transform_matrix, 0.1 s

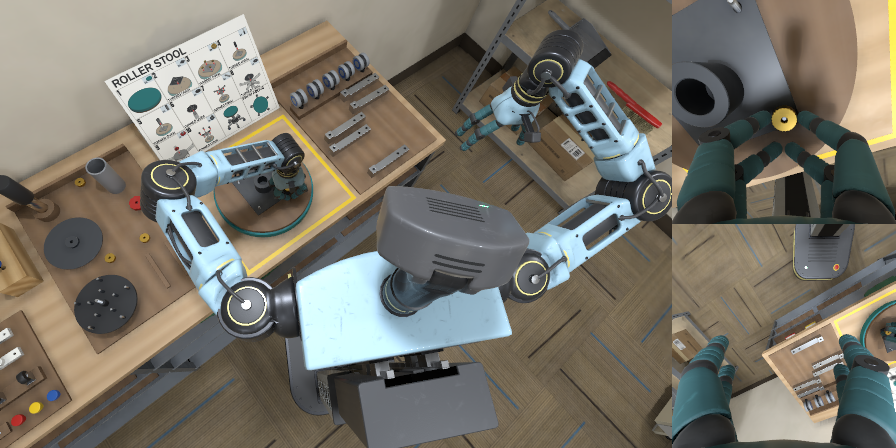R 376 -304 1191, 0 0 -100, 0 100 0, 112, tips 19 -66 131, 19 66 131, -19 66 131, -19 -66 131. L 458 138 848, 0 0 -100, 14 -99 0, 26, tips 19 22 131, 19 -21 131, -19 -9 127, -19 9 127. Base. Camera -24 165 1861, 33 -14 -93, -16 -98 9
right matrix: -1.000 0.000 -0.002 0.376 0.000 1.000 0.001 -0.304 0.002 0.001 -1.000 1.191; gripper: 0.112; thumb: 0.019 -0.066 0.131; index: 0.019 0.066 0.131; middle: -0.019 0.066 0.131; ring: -0.019 -0.066 0.131
left matrix: 0.990 0.138 0.001 0.458 0.138 -0.990 0.000 0.138 0.001 0.000 -1.000 0.848; gripper: 0.026; thumb: 0.019 0.022 0.131; index: 0.019 -0.021 0.131; middle: -0.019 -0.009 0.127; ring: -0.019 0.009 0.127
base: 0.000 0.000 0.000

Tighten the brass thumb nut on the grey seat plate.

right matrix: -1.000 0.000 -0.001 0.376 0.000 1.000 0.001 -0.304 0.001 0.001 -1.000 1.192
left matrix: 0.689 0.725 0.000 0.464 0.725 -0.689 0.001 0.126 0.001 -0.001 -1.000 0.847; gripper: 0.030; thumb: 0.019 0.023 0.131; index: 0.019 -0.023 0.131; middle: -0.019 -0.011 0.128; ring: -0.019 0.011 0.127
